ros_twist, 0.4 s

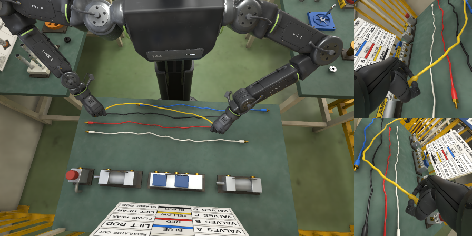R 210 -358 151, 12 -10 -99, 69 72 2, 3, tips 15 28 90, 15 50 91, 5 38 52, -9 36 47, -18 35 43. L 314 184 131, 13 7 -99, -52 85 -1, 3, tips 15 -28 89, 15 -49 92, 5 -38 53, -9 -36 47, -18 -35 43. Base. Camera 546 -10 950, -34 1 -94, 5 100 -1

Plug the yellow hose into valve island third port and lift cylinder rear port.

right_twist: {linear: {x: 0.106, y: 0.125, z: -0.068}, angular: {x: -0.01, y: -0.03, z: 0.49}}
right_gripper: {position: 0.000}
right_thumb: {thumb_x: 0.000, thumb_y: 0.000, thumb_z: 0.000}
right_index: {index_x: 0.000, index_y: 0.000, index_z: 0.000}
right_middle: {middle_x: 0.000, middle_y: 0.000, middle_z: 0.000}
right_ring: {ring_x: 0.000, ring_y: 0.000, ring_z: 0.000}
right_little: {little_x: 0.000, little_y: 0.000, little_z: 0.000}
left_twist: {linear: {x: 0.030, y: -0.181, z: -0.038}, angular: {x: 0.01, y: -0.03, z: -0.49}}
left_gripper: {position: 0.000}
left_thumb: {thumb_x: 0.000, thumb_y: 0.000, thumb_z: 0.000}
left_index: {index_x: 0.000, index_y: 0.000, index_z: 0.000}
left_middle: {middle_x: 0.000, middle_y: 0.000, middle_z: 0.000}
left_ring: {ring_x: 0.000, ring_y: 0.000, ring_z: 0.000}
left_little: {little_x: 0.000, little_y: 0.000, little_z: 0.000}
cmd_vel: {linear: {x: 0.000, y: 0.000}, angular: {z: 0.000}}
